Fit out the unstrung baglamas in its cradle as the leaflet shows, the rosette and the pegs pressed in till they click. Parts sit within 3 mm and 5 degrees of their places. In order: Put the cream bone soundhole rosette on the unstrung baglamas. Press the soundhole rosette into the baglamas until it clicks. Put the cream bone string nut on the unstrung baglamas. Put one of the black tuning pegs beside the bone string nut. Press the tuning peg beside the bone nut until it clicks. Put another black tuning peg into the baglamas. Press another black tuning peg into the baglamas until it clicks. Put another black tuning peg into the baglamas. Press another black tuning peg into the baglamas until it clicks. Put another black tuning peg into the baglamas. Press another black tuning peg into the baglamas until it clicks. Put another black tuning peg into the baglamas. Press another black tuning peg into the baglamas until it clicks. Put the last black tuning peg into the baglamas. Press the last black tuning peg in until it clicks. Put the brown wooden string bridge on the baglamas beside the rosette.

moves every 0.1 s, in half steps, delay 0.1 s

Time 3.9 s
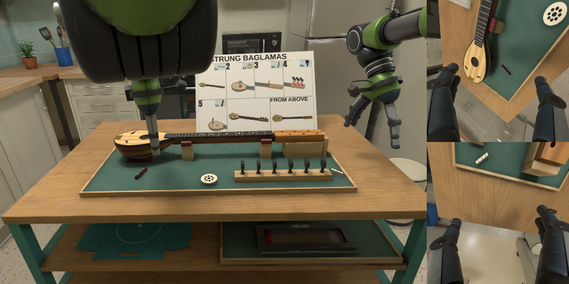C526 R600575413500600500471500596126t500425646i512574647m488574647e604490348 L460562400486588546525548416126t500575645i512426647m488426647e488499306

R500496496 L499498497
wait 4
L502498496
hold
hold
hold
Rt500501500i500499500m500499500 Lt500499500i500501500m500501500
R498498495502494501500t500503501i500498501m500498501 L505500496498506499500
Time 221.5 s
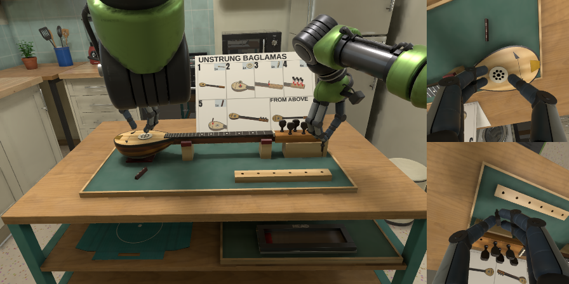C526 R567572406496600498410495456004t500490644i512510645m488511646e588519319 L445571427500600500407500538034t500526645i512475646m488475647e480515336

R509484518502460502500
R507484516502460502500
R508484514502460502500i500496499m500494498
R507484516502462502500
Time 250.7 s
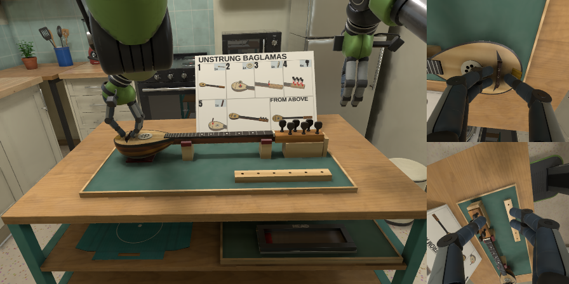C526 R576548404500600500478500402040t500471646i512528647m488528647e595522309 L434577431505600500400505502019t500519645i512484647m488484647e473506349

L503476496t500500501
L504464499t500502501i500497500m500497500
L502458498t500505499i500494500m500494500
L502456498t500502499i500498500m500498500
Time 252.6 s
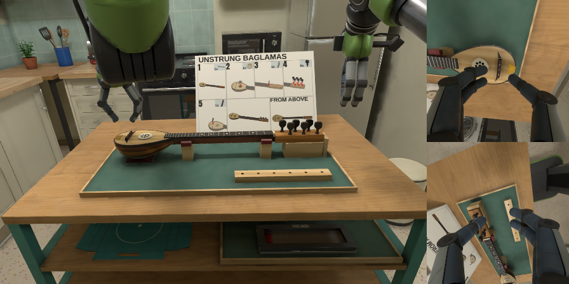C526 R576548404500600500478500402040t500471646i512528647m488528647e595522309 L434564428504600500400504502036t500527645i512474647m488474647e474509345

L492468454
L493470448500500502500
L492468444500500502500t500501500i500499500m500499500
L490468441t500501500i500499500m500499500
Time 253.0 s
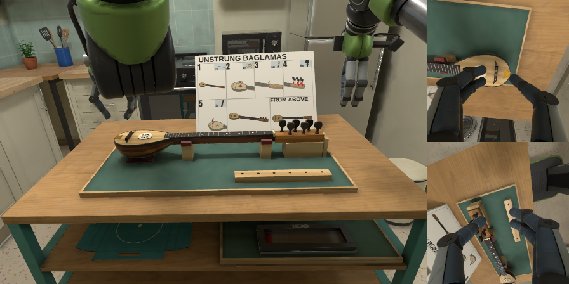C526 R576548404500600500478500402040t500471646i512528647m488528647e595522309 L432559421503600500400503502040t500529645i512472647m488472647e475512339

L491470439500500502500i500499500m500499500
L491472439t500501500i500499500m500499500
L489474435500500502500i500499500m500499500
L488476435t500501500i500499500m500499500
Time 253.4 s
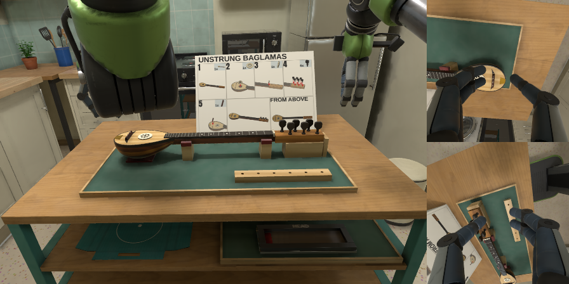C526 R576548404500600500478500402040t500471646i512528647m488528647e595522309 L430554412502600500400502502042t500530645i512471647m488471647e476516332

L488476433500500502500t500501500i500499500m500499500
L490478433
L491482435500500502500
L491484439t500501500i500499500m500499500
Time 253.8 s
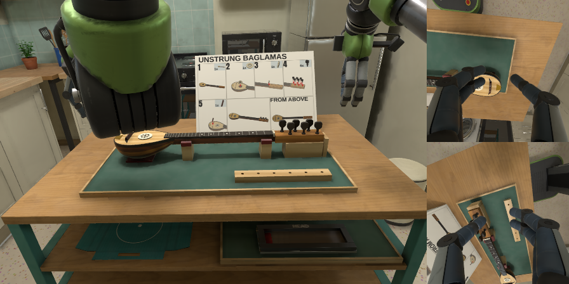C526 R576548404500600500478500402040t500471646i512528647m488528647e595522309 L428550401501600500400501502043t500531645i512470647m488470647e477519324

L492488442500500502500
L493490448
L497494463
hold
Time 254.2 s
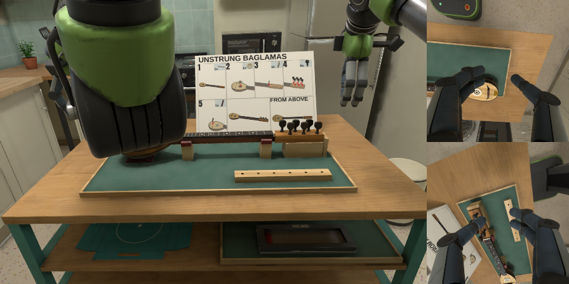C526 R576548404500600500478500402040t500471646i512528647m488528647e595522309 L426548391500600500400500502045t500532645i512470647m488470647e479521317

hold
hold
hold
hold
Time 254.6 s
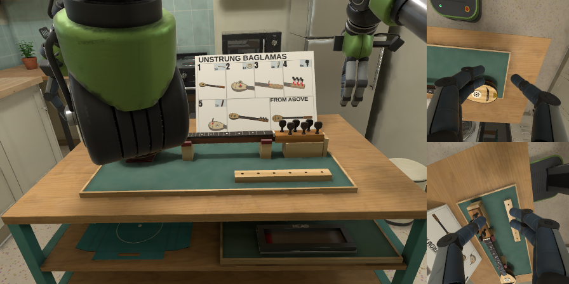C526 R576548404500600500478500402040t500471646i512528647m488528647e595522309 L426548389500600500400500502045t500532645i512470647m488470647e480521316

hold
hold
hold
hold
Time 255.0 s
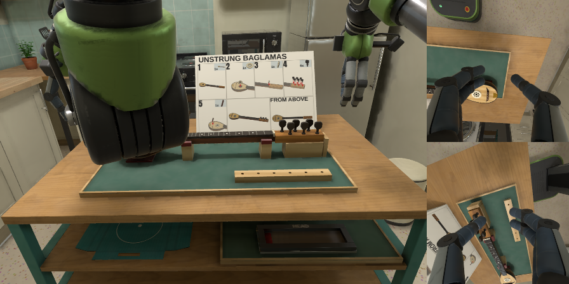C526 R576548404500600500478500402040t500471646i512528647m488528647e595522309 L426548389500600500400500502045t500532645i512470647m488470647e480521316

hold
hold
hold
hold
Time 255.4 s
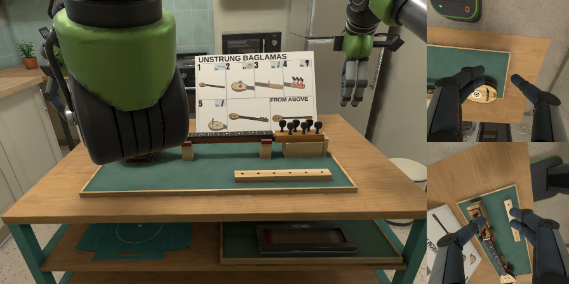C526 R576548404500600500478500402040t500471646i512528647m488528647e595522309 L426548389500600500400500502045t500532645i512470647m488470647e480521316

done
